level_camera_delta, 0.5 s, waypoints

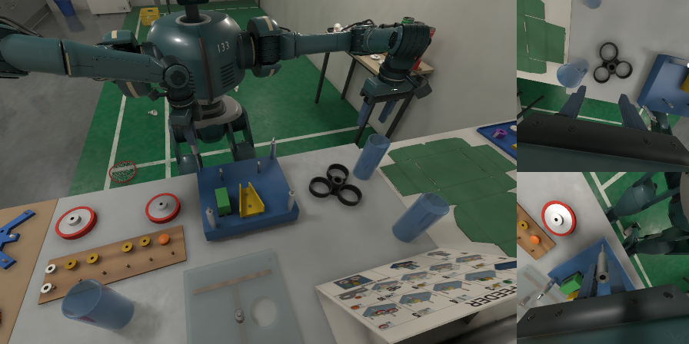R -199 475 544, 0 100 0, 7 0 100, 19. L 329 401 546, 0 100 0, -97 0 -26, 60. Base. Camera 693, 1 76 65, 100 -1 0

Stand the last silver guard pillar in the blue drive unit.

R500539500500500500481 L500500500 B500500500
